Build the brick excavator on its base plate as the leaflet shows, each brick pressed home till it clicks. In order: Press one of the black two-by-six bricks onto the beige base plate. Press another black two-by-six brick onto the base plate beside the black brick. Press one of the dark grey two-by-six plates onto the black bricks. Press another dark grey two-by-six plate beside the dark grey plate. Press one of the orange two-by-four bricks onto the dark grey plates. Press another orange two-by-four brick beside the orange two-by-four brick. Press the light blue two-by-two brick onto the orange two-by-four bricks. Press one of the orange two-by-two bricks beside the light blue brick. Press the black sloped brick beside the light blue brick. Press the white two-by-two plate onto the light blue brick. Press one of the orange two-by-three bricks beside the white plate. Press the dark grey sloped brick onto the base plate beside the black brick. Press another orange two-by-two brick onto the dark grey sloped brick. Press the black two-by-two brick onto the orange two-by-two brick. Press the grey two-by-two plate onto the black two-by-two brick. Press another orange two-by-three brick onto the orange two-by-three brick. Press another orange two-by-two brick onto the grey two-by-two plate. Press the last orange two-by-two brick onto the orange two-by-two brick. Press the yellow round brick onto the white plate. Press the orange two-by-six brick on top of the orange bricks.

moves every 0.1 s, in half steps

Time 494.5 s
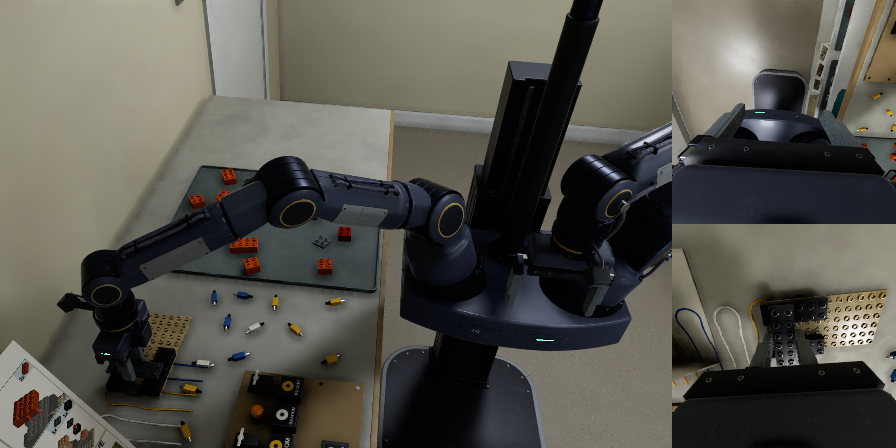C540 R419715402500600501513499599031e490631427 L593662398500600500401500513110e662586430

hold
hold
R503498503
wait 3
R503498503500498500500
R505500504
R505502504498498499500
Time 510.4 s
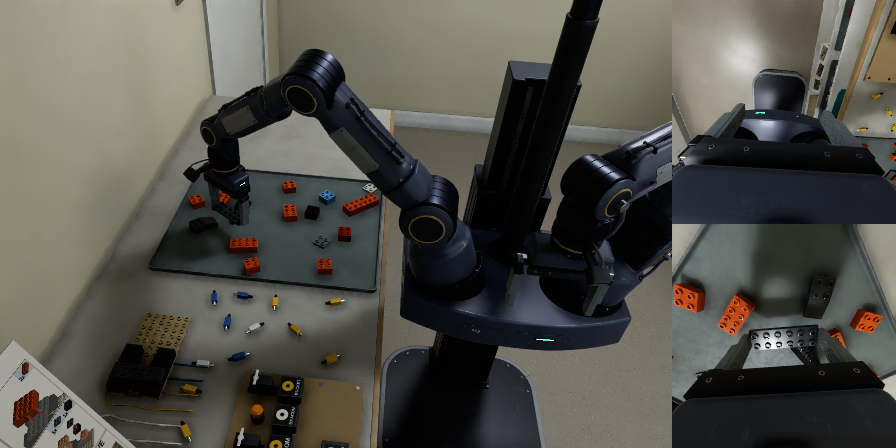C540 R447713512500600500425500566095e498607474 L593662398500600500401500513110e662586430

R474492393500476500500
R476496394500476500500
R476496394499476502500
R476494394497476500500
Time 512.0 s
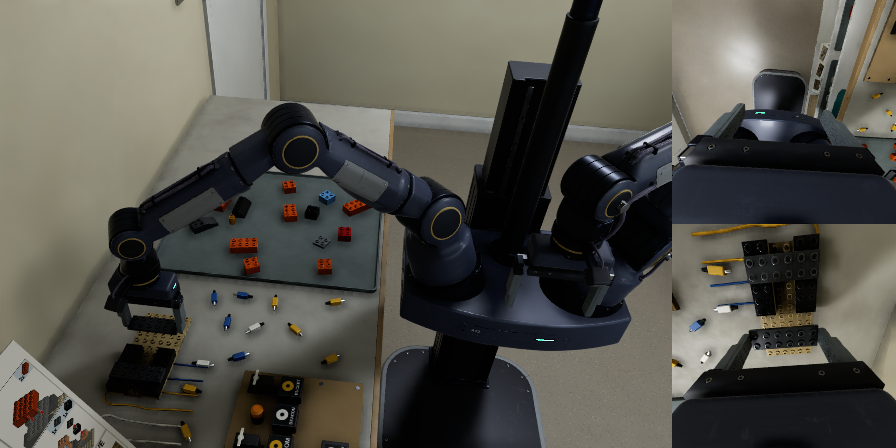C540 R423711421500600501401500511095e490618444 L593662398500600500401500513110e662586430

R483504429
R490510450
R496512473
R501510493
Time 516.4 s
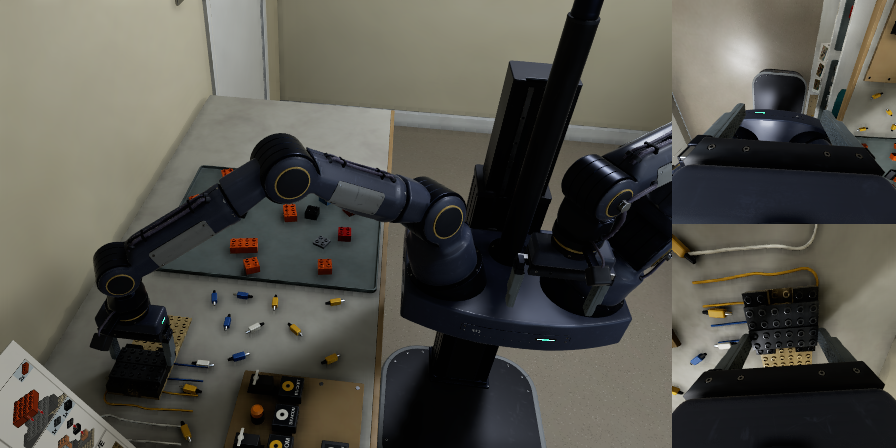C540 R421718409500600501401500511095e487627438 L593662398500600500401500513110e662586430

R503524503
R503526503
R503524503
R503524503
R503526503
R503528503
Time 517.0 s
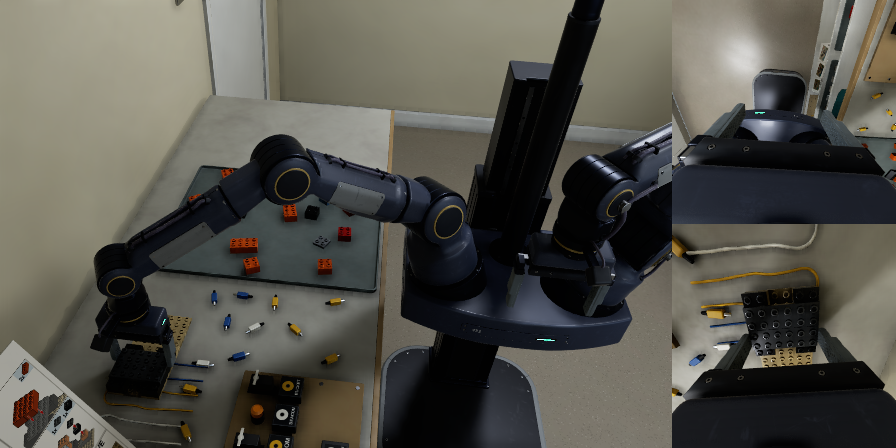C540 R421719409500600501401499511095e487628437 L594662398500600500401500513110e662586430

hold
R503530503
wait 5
R503524503
R503516503
R503508503
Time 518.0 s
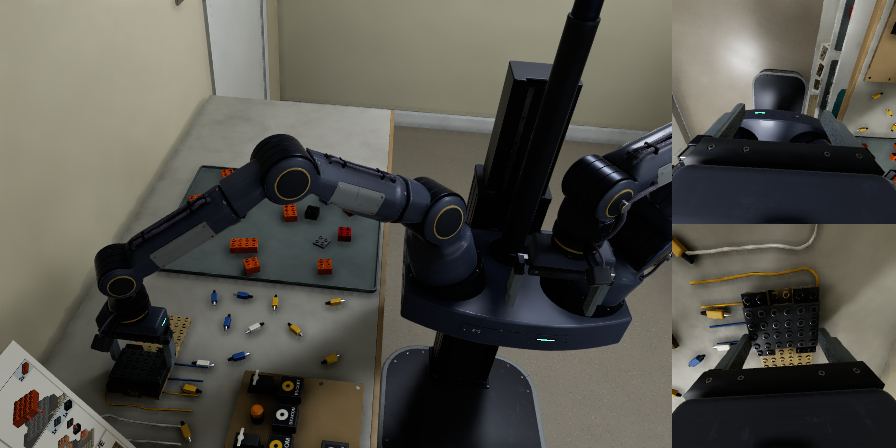C540 R421719409499600500401499511095e487628437 L593662398500600500401500513110e662586430

R503504503
R503502503
R503500503
R503498503
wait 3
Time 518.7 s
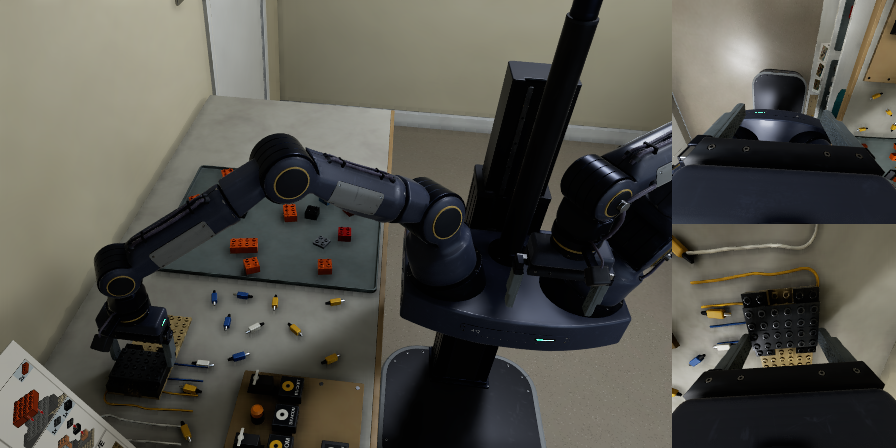C540 R421719409500600500401500511095e487627438 L593662398500600500401500513110e662586430

R502498501500500500515
hold
hold
hold
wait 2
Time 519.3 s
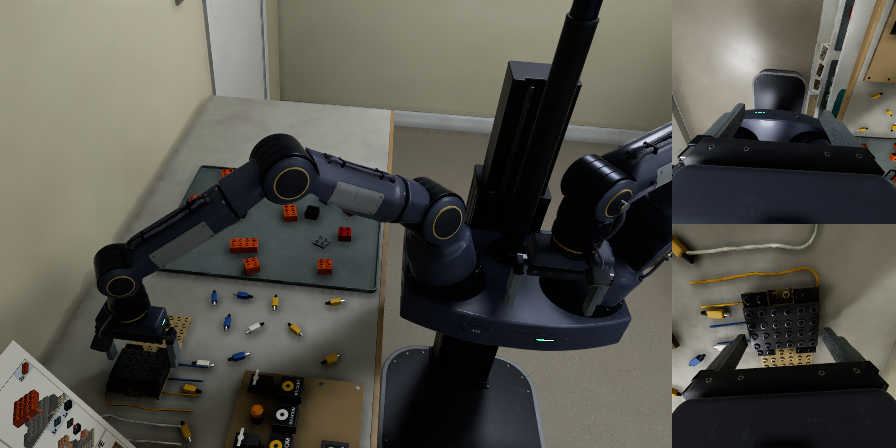C540 R421719409500600500401500511110e487627438 L593662398500600500401500513110e662586430

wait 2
R503490503
R503482503
R503466503
R505454507
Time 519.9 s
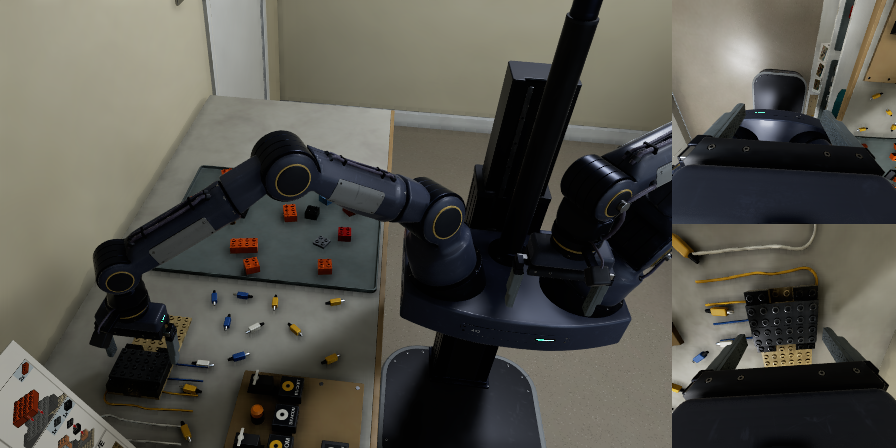C540 R422716409500600501401500511110e488625438 L593662398500600500401500513110e662586430

R513452529
R525460554
R536476582
R543492593500498500495
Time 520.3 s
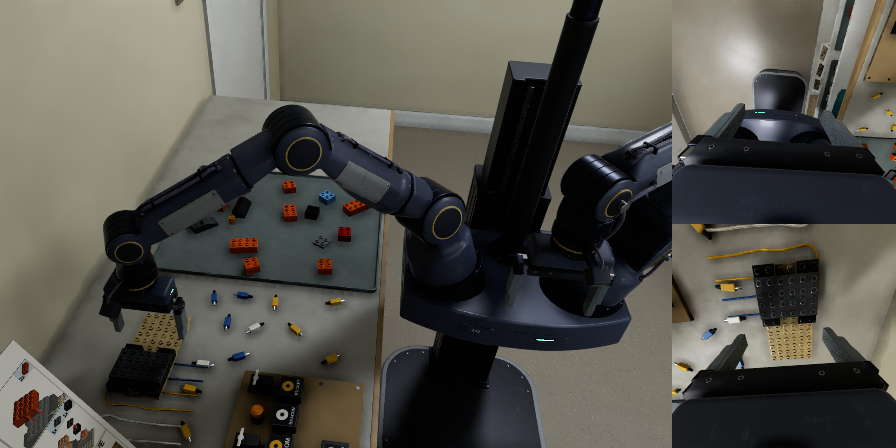C540 R426708419499600500401499511110e493615445 L593662398500600500401500513110e662586430

R544498601500494500500
R542496603501492498488
R545498602501492498500
R546500601500492500494
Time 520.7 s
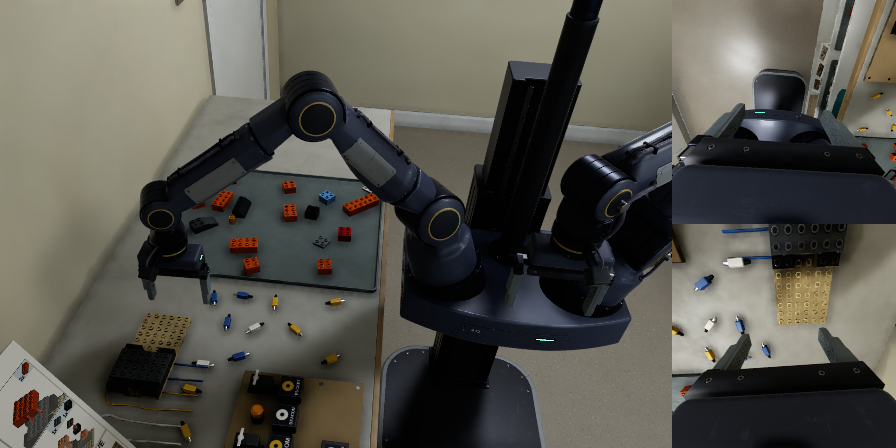C540 R435708441500600501400500506098e499606455 L593662398500600500401500513110e662586430

R545500599500494500500
R545498602500494500493
R545498599500492500500
R545498599500492500494
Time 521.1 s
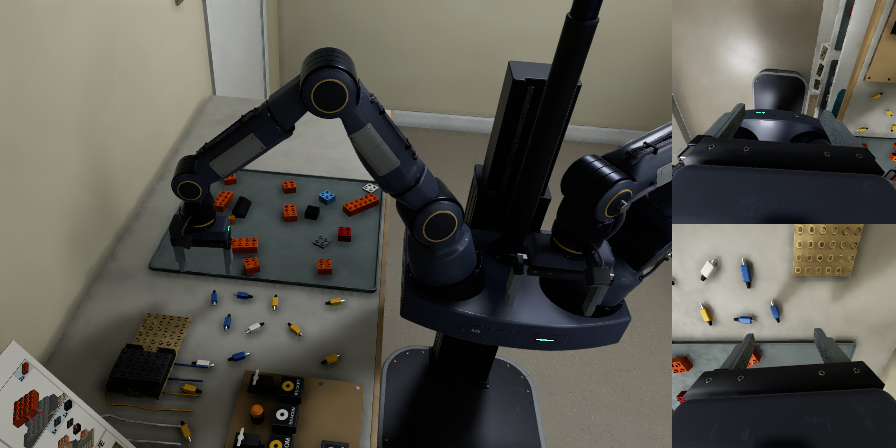C540 R443708459499600500400499502085e505600463 L593662398500600500401500513110e662586430

R542500600501492498500
R539502597501492498500
R536512592500492500500
R535518583500494500500
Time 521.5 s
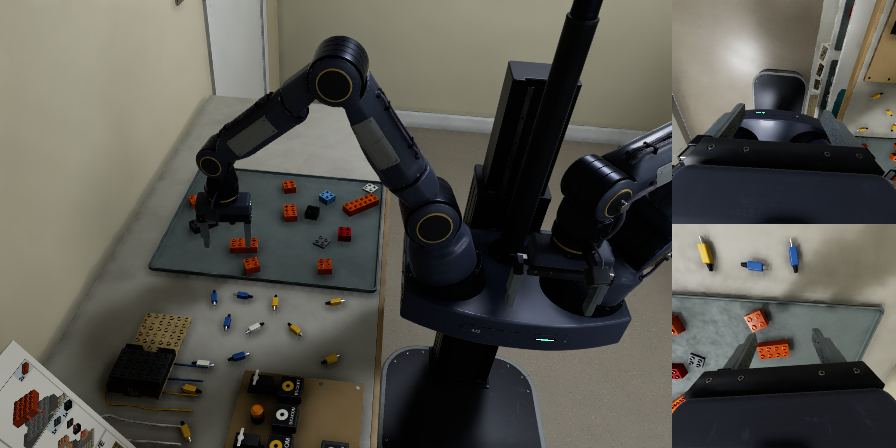C540 R452709482500600500400500495079e508598467 L593662398500600500401500513110e662586430

R530520567500494500500
R526516553500494500500
R518510535
R511506522
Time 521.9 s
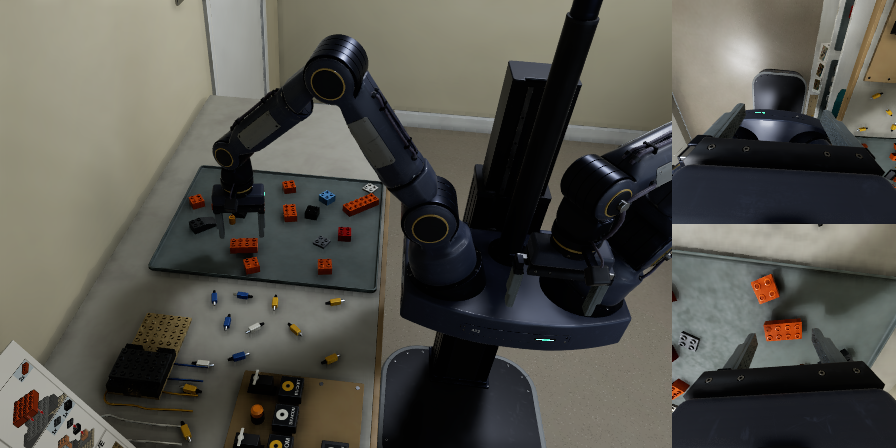C540 R457713493500600500400500492079e507599470 L593662398500600500401500513110e662586430

hold
R503500503
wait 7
R503500500
hold
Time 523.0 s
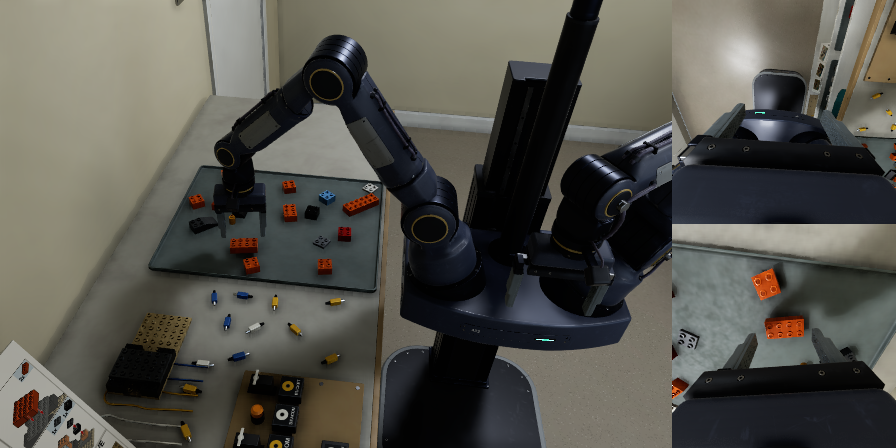C540 R458713494500600500400500492079e507599470 L593662398500600500401500513110e662586430

hold
hold
R500502500
R500506500
R499510502
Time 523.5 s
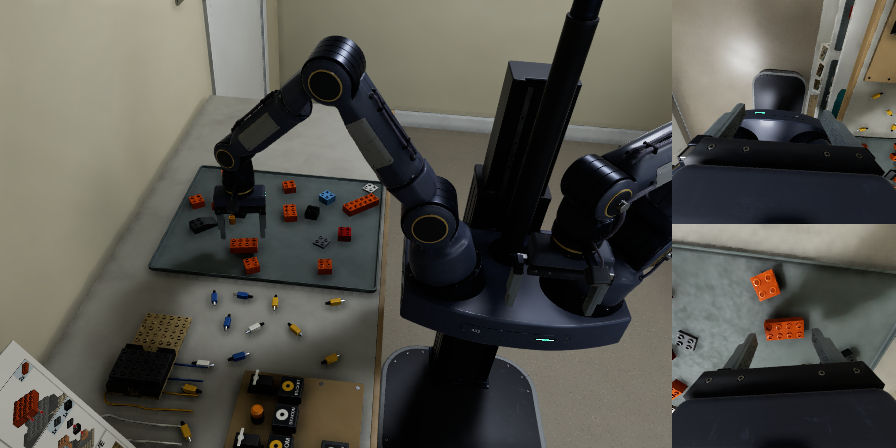C540 R457714494500600500400500492079e506599471 L593662398500600500401500513110e662586430

R499516502
R500524500
R501528498
R503524500
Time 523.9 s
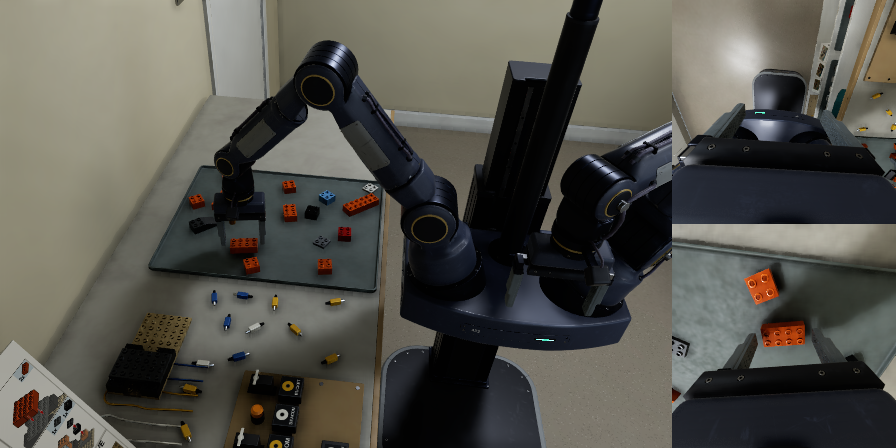C540 R457719494500600500400500492079e503602471 L593662398500600500401500513110e662586430

R502520501
R502512501
R499506502
R502502501
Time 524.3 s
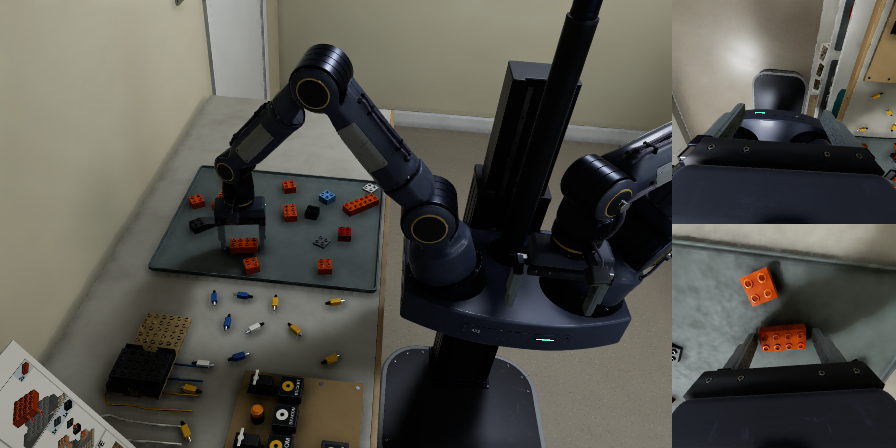C540 R457722494500600500400500492079e501603471 L593662398500600500401500513110e662586430

R502500501
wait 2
R503500500500500500460
R503498500500500500460
R502498501500500500460
R502498501
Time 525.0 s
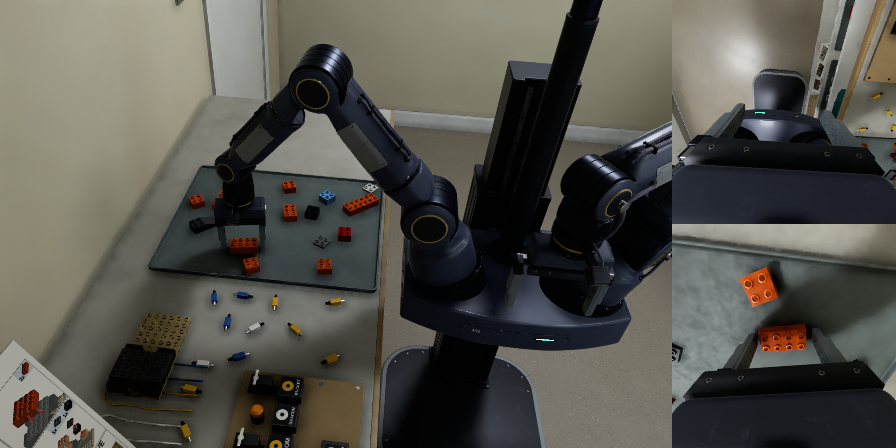C540 R457722494500600500400500492078e501603471 L593662398500600500401500513110e662586430

hold
R502498501500500500460
R502498501500500500490
R502498501500500500490
R503500500500500500490
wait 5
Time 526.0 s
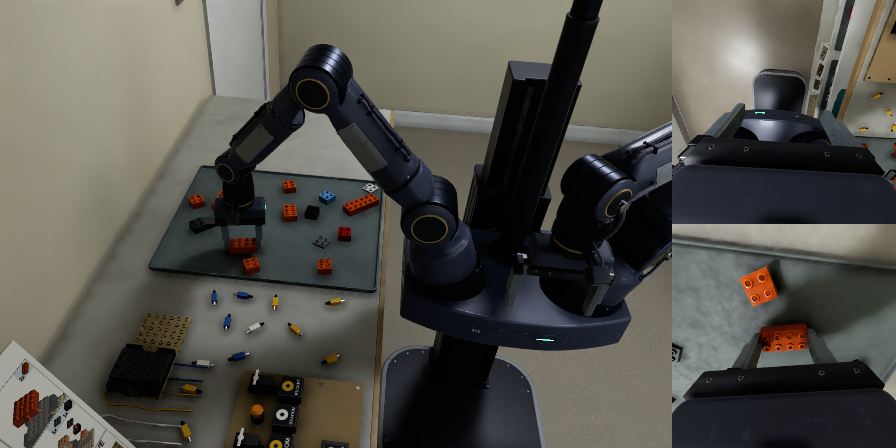C540 R457722494500600500400500492062e501604471 L593662398500600500401500513110e662586430

R500492500
R500482500
R500466500
R502454494
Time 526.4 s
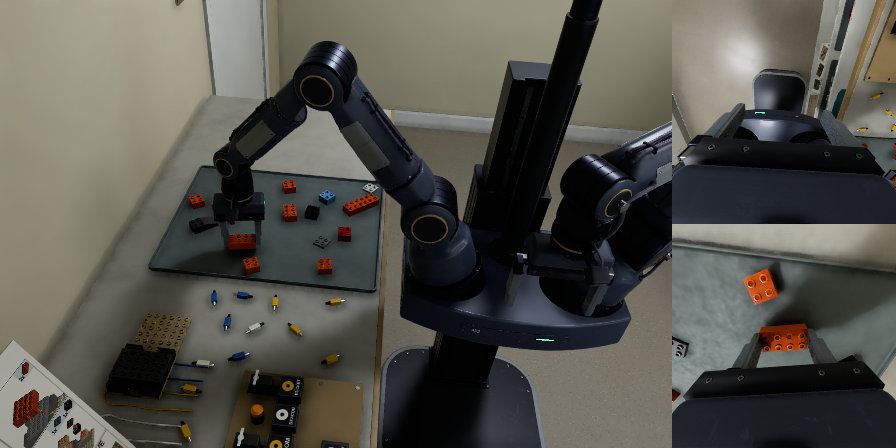C540 R457719494500600500400500492062e503602471 L593662398500600500401500513110e662586430

R493454474
R481462448500502500500
R469476425500504500500
R463486410499506502500
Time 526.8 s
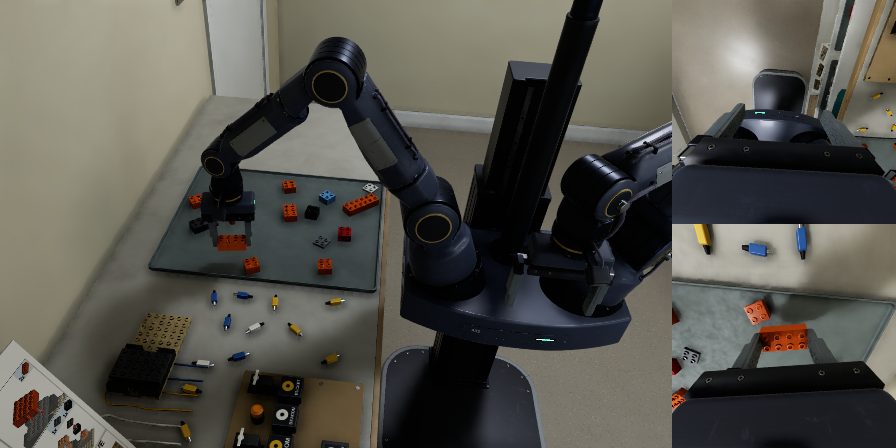C540 R452711482500600501400500494062e507599468 L593662398500600500401500513110e662586430

R464492405499508502500
R462492404500508500500
R464492405500508500500
R464492403499508502500
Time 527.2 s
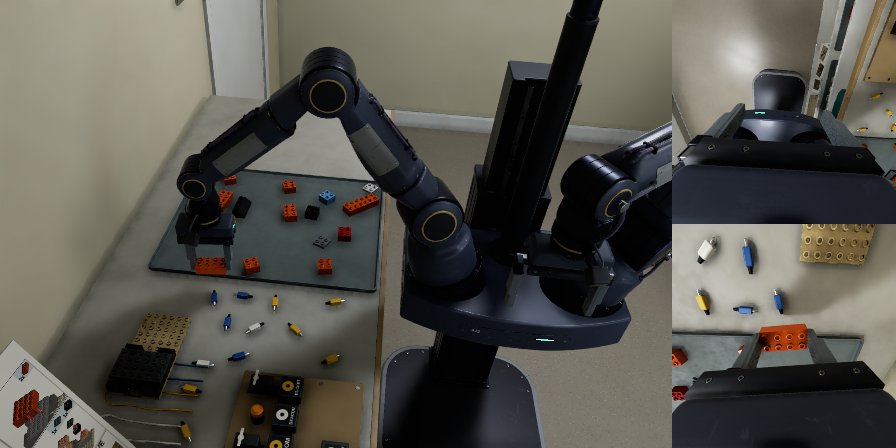C540 R444710461500600501400500500062e504601462 L593662398500600500401500513110e662586430

R464490403499506502500
R464492405500506500500
R465492404500508500500
R467490405499508502500
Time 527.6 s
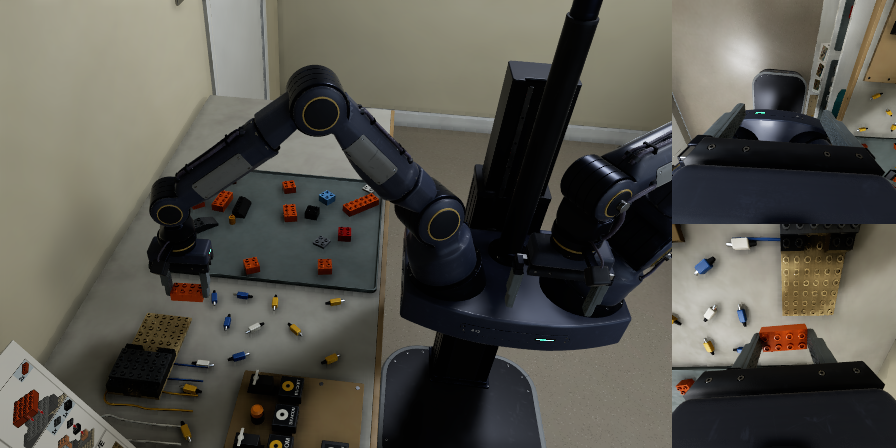C540 R436708440500600501400500505062e500605455 L593662398500600500401500513110e662586430

R465492404499506502500
R464496403499506502500
R464500403499506502500
R465502404499506502500
